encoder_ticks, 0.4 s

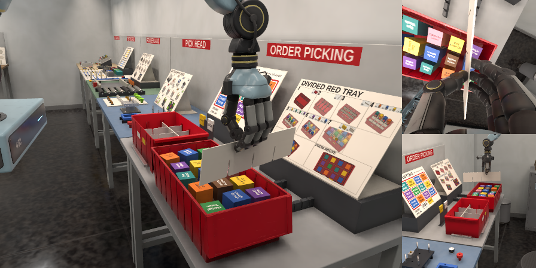R joints 11 27 4 110 -6 40 61, 679 -99 268, 5 -4 -100, 43 -90 6, 0, tips 0 -12 175, 30 9 177, 0 8 178, -30 7 177. Torso joints 629. Base. Camera 380 -726 508, 27 91 -31, 96 -28 2
2178,2358,2093,3300,1981,2499,2741,0,0,-12,175,30,9,177,0,8,178,-30,7,177,629,0,0,2048

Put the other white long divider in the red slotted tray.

2096,2327,2137,3355,1957,2478,2719,0,0,9,163,30,-2,172,0,-3,172,-30,-4,172,629,0,0,2048
